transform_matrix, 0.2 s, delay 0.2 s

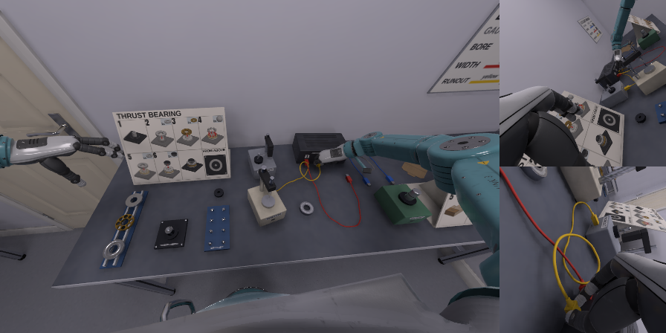R 571 -403 43, 46 -2 -89, 12 99 4, 2, tips 17 34 124, 16 59 125, 6 45 62. L 460 330 271, 16 -30 -94, -44 83 -34, 96, tips 15 12 123, 21 -106 124, 4 -106 125. Base. Camera 117 -12 602, 65 -10 -75, -16 -99 0
right matrix: -0.881 0.122 0.458 0.571 0.124 0.992 -0.025 -0.403 -0.457 0.035 -0.889 0.043; gripper: 0.002; thumb: 0.017 0.034 0.124; index: 0.016 0.059 0.125; middle: 0.006 0.045 0.062
left matrix: -0.882 -0.444 0.160 0.460 -0.471 0.828 -0.304 0.330 0.002 -0.343 -0.939 0.271; gripper: 0.096; thumb: 0.015 0.012 0.123; index: 0.021 -0.106 0.124; middle: 0.004 -0.106 0.125
base: 0.000 0.000 0.000

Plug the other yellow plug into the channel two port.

right matrix: -0.881 0.089 0.464 0.583 0.096 0.995 -0.010 -0.406 -0.463 0.036 -0.886 0.044; gripper: 0.000; thumb: 0.019 0.061 0.112; index: 0.021 0.032 0.112; middle: 0.006 0.045 0.063
left matrix: -0.882 -0.444 0.159 0.460 -0.471 0.828 -0.304 0.330 0.003 -0.343 -0.939 0.271
